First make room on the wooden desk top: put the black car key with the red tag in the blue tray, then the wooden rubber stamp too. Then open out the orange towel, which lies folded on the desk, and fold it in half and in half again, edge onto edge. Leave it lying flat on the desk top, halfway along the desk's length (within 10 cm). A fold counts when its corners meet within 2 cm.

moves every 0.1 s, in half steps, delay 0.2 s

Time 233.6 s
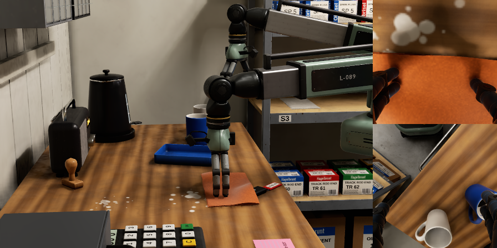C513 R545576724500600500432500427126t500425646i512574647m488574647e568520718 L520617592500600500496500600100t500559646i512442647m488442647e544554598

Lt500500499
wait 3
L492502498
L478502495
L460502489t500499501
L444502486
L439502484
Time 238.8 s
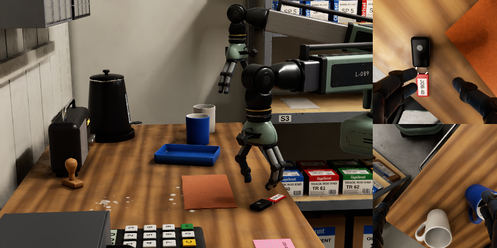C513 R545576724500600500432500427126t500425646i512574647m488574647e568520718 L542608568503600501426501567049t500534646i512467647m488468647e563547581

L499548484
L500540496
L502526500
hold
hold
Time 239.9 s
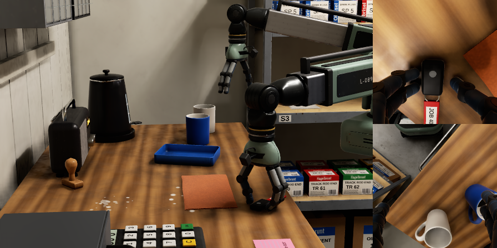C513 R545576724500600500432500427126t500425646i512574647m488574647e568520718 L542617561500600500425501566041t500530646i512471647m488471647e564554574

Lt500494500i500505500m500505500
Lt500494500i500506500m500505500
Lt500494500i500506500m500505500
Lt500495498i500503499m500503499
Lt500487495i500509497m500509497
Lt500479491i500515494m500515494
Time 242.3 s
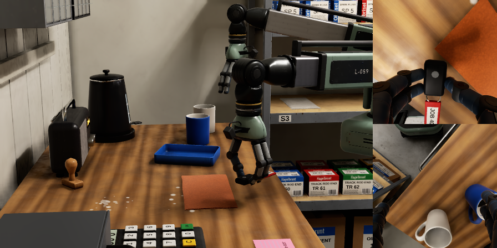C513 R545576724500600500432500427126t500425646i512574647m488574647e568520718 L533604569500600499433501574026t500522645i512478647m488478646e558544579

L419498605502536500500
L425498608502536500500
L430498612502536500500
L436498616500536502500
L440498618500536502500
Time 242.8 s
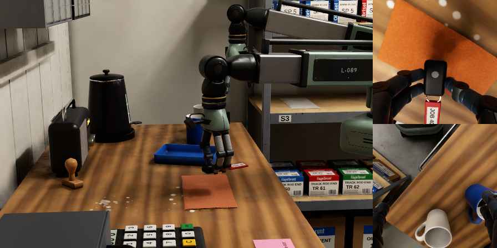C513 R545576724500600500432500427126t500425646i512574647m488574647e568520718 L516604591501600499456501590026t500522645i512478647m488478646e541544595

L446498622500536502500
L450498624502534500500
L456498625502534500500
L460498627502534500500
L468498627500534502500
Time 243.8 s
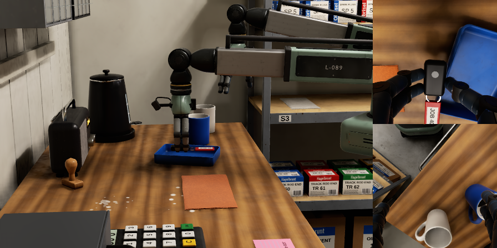C513 R545576724500600500432500427126t500425646i512574647m488574647e568520718 L496604643500600499505501600026t500521645i512478647m488478646e522544637

L495500598500524500500
L498498574500516500500
L499498542500510502500
R500498500
hold
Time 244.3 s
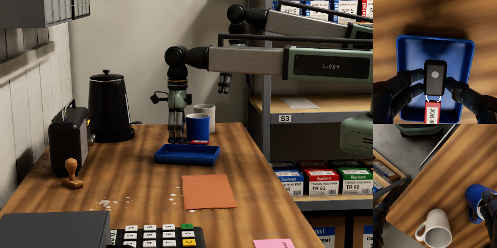C513 R545576724500600500432500427126t500425646i512574647m488574647e568520718 L494604665500600499523501597026t500521645i512478647m488478646e518544657

L500498500502500500500
hold
hold
hold
L502512500
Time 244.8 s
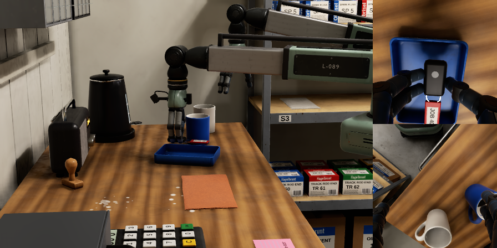C513 R544576724500600500432500427126t500425646i512574647m488574647e568520718 L494604666500600500524500597026t500521645i512478647m488478646e518544659

L502528498
L500548498
L500554496
L500548498
L502536498
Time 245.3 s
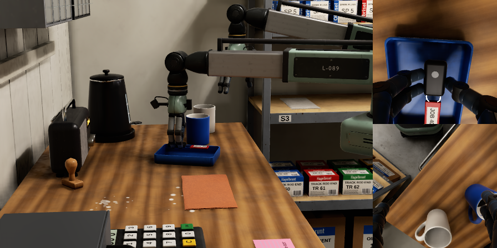C513 R544576724500600500432500427126t500425646i512574647m488574647e568520718 L494610666500600500524500597026t500521645i512478647m488478646e518547658

L502520500
hold
hold
hold
Lt500484494i500513496m500513496
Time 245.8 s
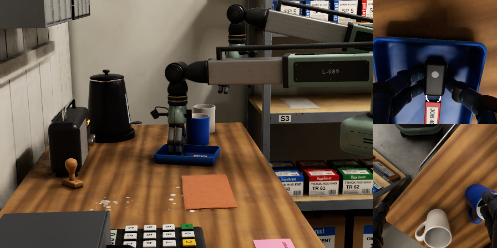C513 R544576724500600500432500427126t500425646i512574647m488574647e568520718 L494616665500600500524500597026t500522645i512478647m488478646e518554658

Lt500494499i500505499m500504499
Lt500501500i500499500m500499500
Lt500503500i500497500m500497500
Lt500505500i500495500m500495500
Lt500506500i500494500m500494500
Li500496500m500497500
Lt500502500
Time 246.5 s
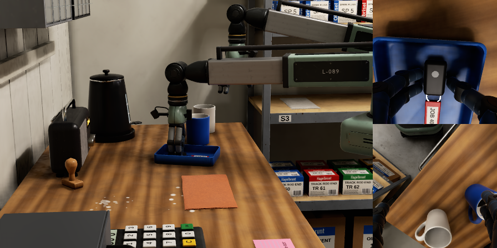C513 R544576724500600500432500427126t500425646i512574647m488574647e568520718 L494616665500600500524500597035t500526646i512474647m488474647e518554658

hold
hold
Li500501500
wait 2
L500478500
L498456500
L492426496500500504500
L480410489502500508500
L449418470509498518500
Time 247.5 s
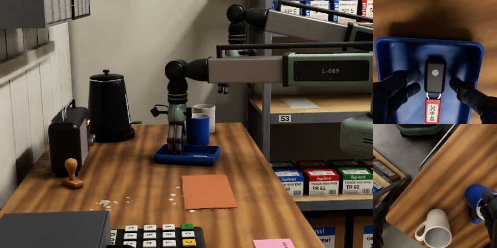C513 R544576724500600500432500427126t500425646i512574647m488574647e568520718 L494613665500600500524500597040t500529646i512472647m488472647e518551658

L420440452515496528500
L400464437517496535500
L394478431515496540500
L396488423513494542500
L399494417513492544500
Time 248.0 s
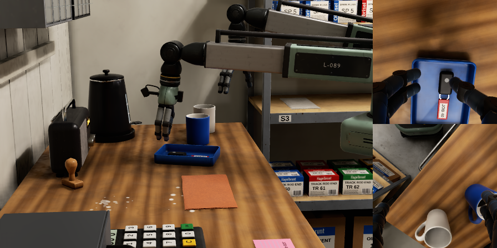C513 R544576724500600500432500427126t500425646i512574647m488574647e568520718 L482599659486599506522497597040t500529646i512472647m488472647e515540649

L405498411511490544500
L411498407507490544500
L415500401505490542500
L421500396503488542500
L427500390501488542500
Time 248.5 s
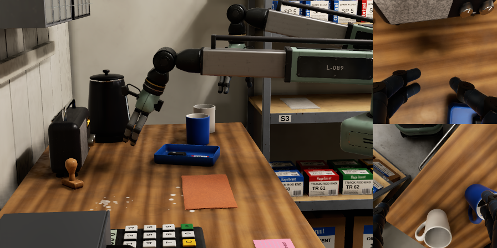C513 R544576724500600500432500427126t500425646i512574647m488574647e568520718 L460598641457589513519494598040t500529646i512472647m488472647e511544631

L434498388499486542500
L442498388499486540500
L451496394497486536500
L461496411497488530500
L472496433497490522500
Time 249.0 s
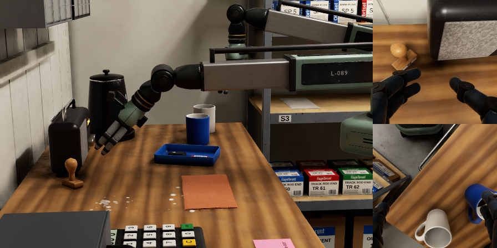C513 R544576724500600500432500427126t500425646i512574647m488574647e568520718 L444597618432573509511497599040t500529646i512472647m488472647e510552614

L485496462498494514500
hold
hold
hold
hold
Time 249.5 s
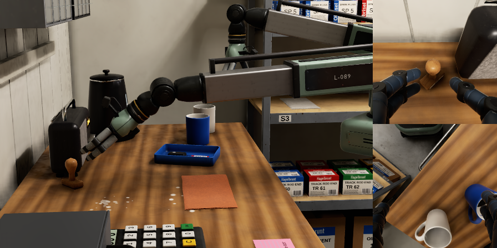C513 R544576724500600500432500427126t500425646i512574647m488574647e568520718 L437597605421562504505500600040t500529646i512472647m488472647e510557605

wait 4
L488506502t500506500i500494500m500494500
L476516503
L464528503
L460530501
L462530501
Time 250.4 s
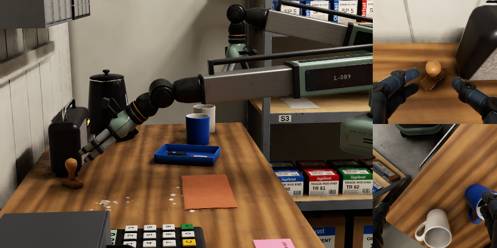C513 R544576724500600500432500427126t500425646i512574647m488574647e568520718 L436598605421562504505500600048t500533646i512469647m488468647e509558605

L464526501
L470522503
L474518503
L484510503
L492504500
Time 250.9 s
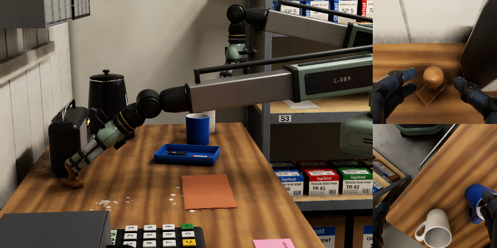C513 R544576724500600500432500427126t500425646i512574647m488574647e568520718 L428605605421562504505500600052t500535646i512467647m488466647e500564605

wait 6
L502496500
hold
hold
Lt500494500i500505500m500505500
hold
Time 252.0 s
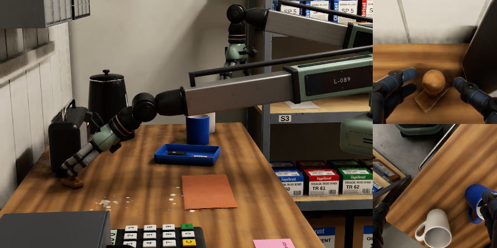C513 R544576724500600500432500427126t500425646i512574647m488574647e568520718 L425606605421562504505500600052t500535646i512467647m488466647e498565605

Lt500494500i500505500m500505500
Lt500494500i500506500m500505500
Lt500494500i500506500m500505500
Lt500494500i500506500m500505500
Lt500494500i500506500m500505500
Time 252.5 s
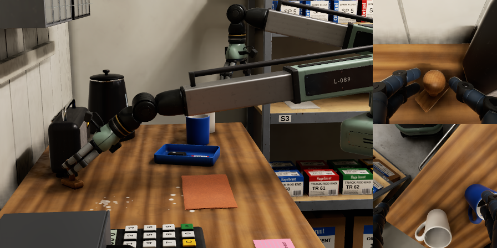C513 R544576724500600500432500427126t500425646i512574647m488574647e568520718 L425606605421562504505500600037t500527646i512473647m488472647e498565605

Lt500494500i500506500m500505500
Lt500494500i500506500m500505500
Lt500499499i500501499m500505500
Lt500500499m500505500
Lt500496499i500503499m500501500
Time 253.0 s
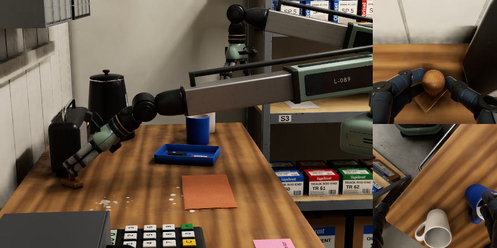C513 R544576724500600500432500427126t500425646i512574647m488574647e568520718 L425606605421562504505500600024t500520646i512479648m488480647e498565605

Lt500490497i500507498m500503498
Lt500485495i500511497m500506497
Lm500508497
Lt500488496
hold
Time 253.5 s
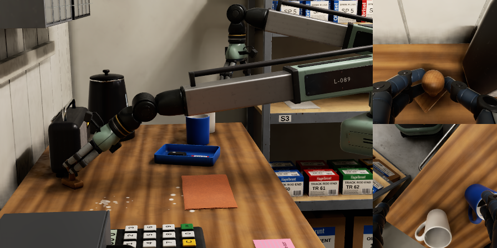C513 R544576724500600500432500427126t500425646i512574647m488574647e568520718 L425606605421562504505500600022t500519645i512479647m488481646e498565605

Lt500489496
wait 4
L508480500
L518460499
L544442501
L570436508500498498500
L587448535502496492500
L588464567502494488500
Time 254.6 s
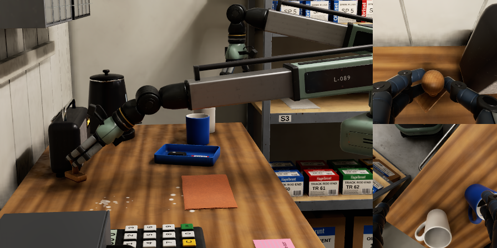C513 R544576724500600500432500427126t500425646i512574647m488574647e568520718 L429600605421562504505500600022t500518645i512479647m488481646e501561605

L585480593503492484500t500488495i500513496m500509497
L583490605501490484500t500486495i500514496m500511497
L587492607501488484500t500485494i500515495m500512496
L593494605499486484500
L599494599500484486500
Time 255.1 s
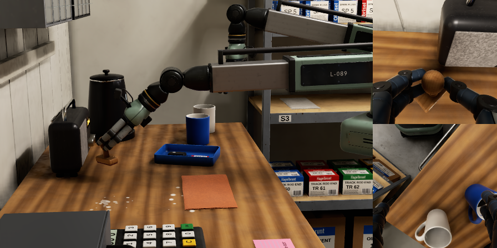C513 R544576724500600500432500427126t500425646i512574647m488574647e568520718 L448595620427568501500498600021t500518645i512479647m488481646e516552617

L603494593498480488500
L609494587496476494500
L613494580494474498500
L618494572494472504500
L622496566492468508500
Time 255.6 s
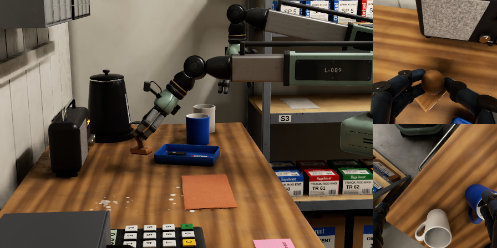C513 R544576724500600500432500427126t500425646i512574647m488574647e568520718 L469594640433574490486500599021t500518645i512480647m488481646e532549639

L622496556495468516500
L616496548495468522500
L593496535497474522500
L569498524497480518500
L538498513
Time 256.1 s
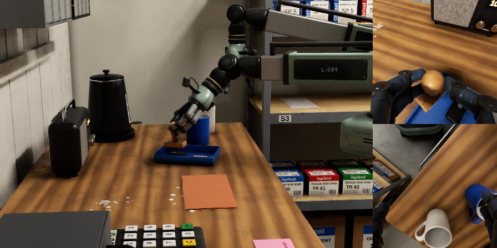C513 R544576724500600500432500427126t500425646i512574647m488574647e568520718 L494594652431566472464502593021t500518645i512480647m488481646e557551657

hold
L506498502500498502500
hold
hold
hold
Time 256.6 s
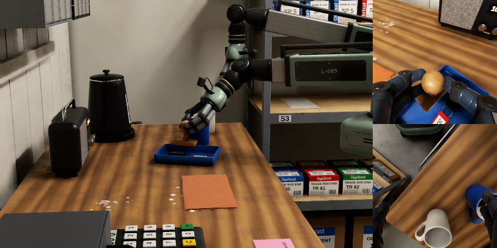C513 R544576724500600500432500427126t500425646i512574647m488574647e568520718 L501593654429561466458500591021t500518645i512480647m488481646e566554662

L500516500
L500534500
L500552500
L502556502
L502548502
L502534502
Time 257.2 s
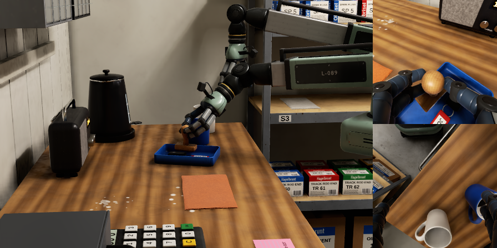C513 R544576724500600500432500427126t500425646i512574647m488574647e568520718 L501598654429561466457500590021t500518645i512480647m488481646e566558662

L500518500
hold
hold
L502498500
hold
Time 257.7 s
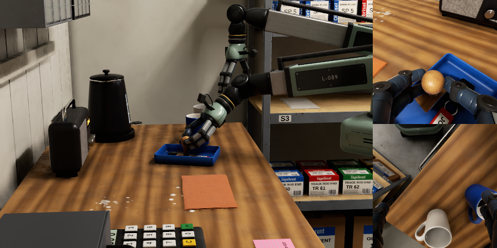C513 R544576724500600500432500427126t500425646i512574647m488574647e568520718 L501605654428561466458500591021t500518645i512480647m488481646e566563663

hold
Lt500492497i500507498m500506498
Lt500501500i500501500m500501500
Lt500502500i500498500m500498500
Lt500504500i500496500m500496500
Lt500510500i500489500m500489500
Lt500514499i500488499m500487500
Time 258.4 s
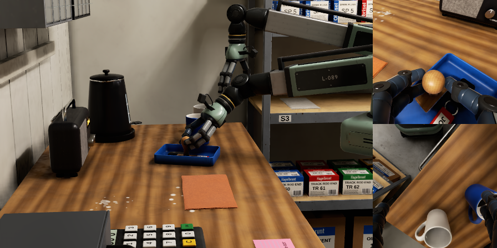C513 R544576724500600500432500427126t500425646i512574647m488574647e568520718 L501605654429561466458500591025t500521646i512478647m488480646e566563663

Lt500510500i500493500m500491501
Lt500504500m500496500
hold
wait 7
L502478502t500512500i500488500m500488500
L502456502500500498500t500523500i500477500m500477500
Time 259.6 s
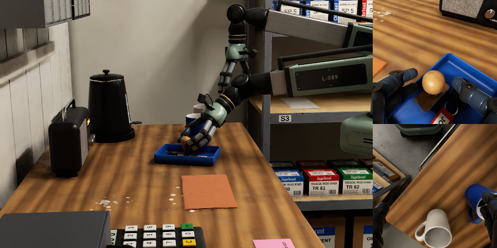C513 R544576724500600500432500427126t500425646i512574647m488574647e568520718 L501605654428561466458500591048t500533645i512468647m488468646e566563663

L504428498498502496500
L504416490494504492500
L501428474486508484500
L497454458479512475500
L494480448475516469500
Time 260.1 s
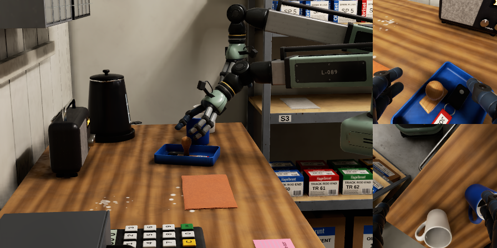C513 R544576724500600500432500427126t500425646i512574647m488574647e568520718 L501594653430563466459503591092t500555646i512446647m488446647e566556662

L494492444475518467500
L496496444475520467500
L496496444477522465500
L498496444479522465500
L498496444479524465500
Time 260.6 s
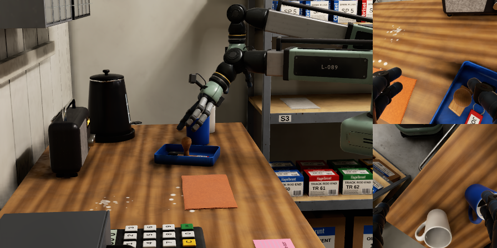C513 R544576724500600500432500427126t500425646i512574647m488574647e568520718 L500590642441571463474527593094t500556646i512445647m488445646e560547656

L500498446481524465500
L500500448483526465500
L502504450485528464500
L502506450487528464500
L504510452489530466500
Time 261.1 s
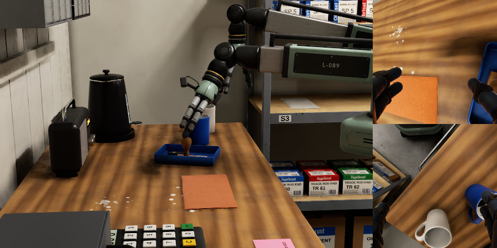C513 R544576724500600500432500427126t500425646i512574647m488574647e568520718 L500591631454580461500543590094t500556646i512445647m488445646e553543648

L504512452491530466500
L506514452493532466500
L507516454493534466500
L507516454495536468500
L507516456497536470500
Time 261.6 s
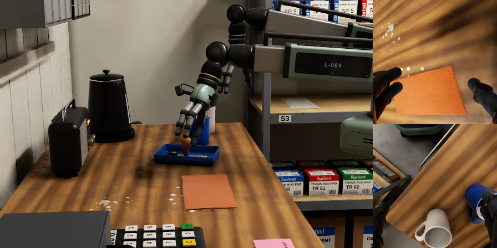C513 R544576724500600500432500427126t500425646i512574647m488574647e568520718 L501594620466587464531546583094t500556646i512445647m488445646e547542638

L507516456499536472500
L509516458501536472500
L509518458503538472500
L509516458503538474500
L509516460505540476500
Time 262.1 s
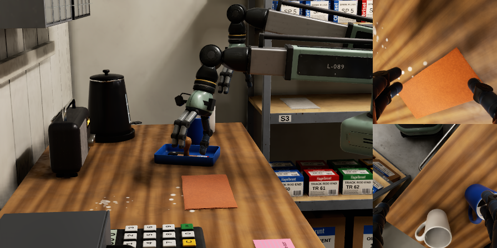C513 R544576724500600500432500427126t500425646i512574647m488574647e568520718 L503598611478593471561537570094t500556646i512445647m488445646e542542628

L511516462507540478500
L511516462507542478500
L511516462509542480500
L509516462509542482500
L509518462511542484500
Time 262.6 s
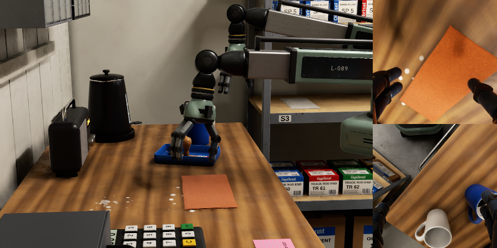C513 R544576724500600500432500427126t500425646i512574647m488574647e568520718 L505602603487597481584521549094t500556646i512445647m488445646e539543617

L511520464512542486500
L511522464514544488500
L509526466514542490500
L509528468514540492500
L507524474510532494500
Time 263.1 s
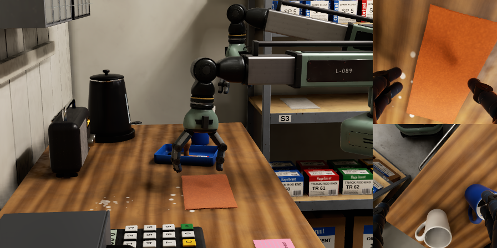C513 R544576724500600500432500427126t500425646i512574647m488574647e568520718 L507607595494600492597508522094t500556646i512445647m488445646e536546605

L507518482508524496500
L504510490504514498500
hold
hold
hold
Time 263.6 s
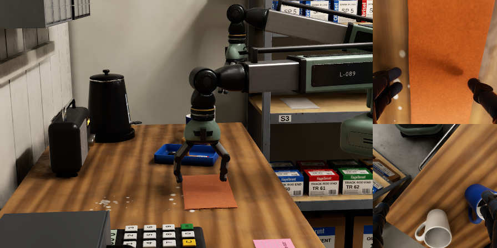C513 R544576724500600500432500427126t500425646i512574647m488574647e568520718 L509611590497600500600503502094t500556646i512445647m488445646e535550596

L502508502500500500500
L502520502
L502530502
L500532500
L500522500
hold
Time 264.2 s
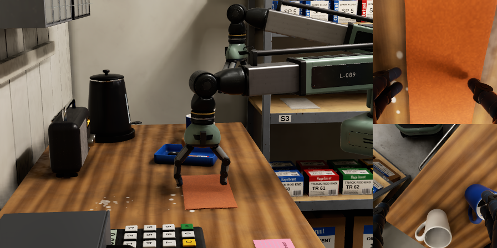C513 R544576724500600500432500427126t500425646i512574647m488574647e568520718 L509614590497600500600503502094t500556646i512445647m488445646e535552596

hold
hold
hold
hold
L502500502
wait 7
Lt500485500i500511499m500512500
Li500511500
Li500511500m500512500
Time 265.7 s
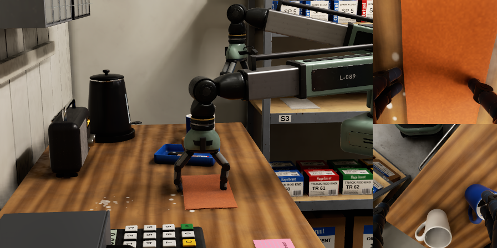C513 R544576724500600500432500427126t500425646i512574647m488574647e568520718 L509617590497600500600503502094t500556645i512445647m488445646e535554596

Li500512500m500512500
Li500512500m500511500
Lt500496500i500505500m500505500
Li500505500m500504500
Lt500495500
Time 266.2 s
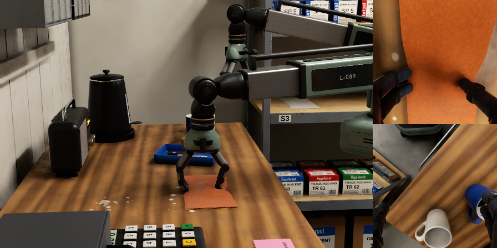C513 R544576724500600500432500427126t500425646i512574647m488574647e568520718 L509617590497600500600503502063t500543645i512462647m488463647e535554596

Lt500495500
Lt500495500
Lt500495500
Lt500499500
Lt500495499i500504499m500504499
Lt500492499i500507499m500507499
Lt500491499i500508499m500508499
Lt500492499i500507499m500506499
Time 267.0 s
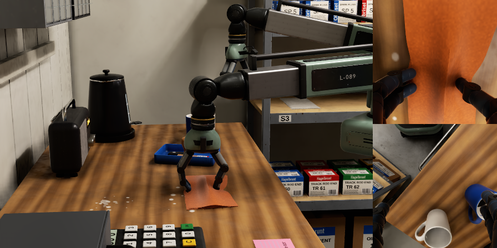C513 R544576724500600500432500427126t500425646i512574647m488574647e568520718 L509617590497600500600503502054t500538645i512466647m488467646e535554596

Lt500495500i500505500m500504500
hold
Lt500499501
hold
hold
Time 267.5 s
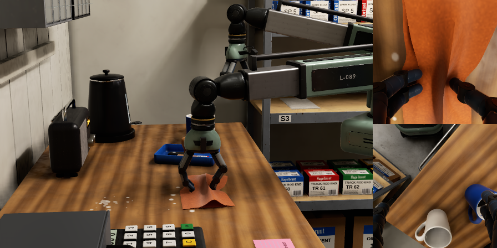C513 R544576724500600500432500427126t500425646i512574647m488574647e568520718 L509617590497600500600503502037t500529645i512475646m488475646e535554596

hold
hold
Lt500501500
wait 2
L502498500500500504500m500500501
L502496500500500508500i500500501
L502496500500500512500
L502496502500500512500
Lt500504501i500493500m500493500
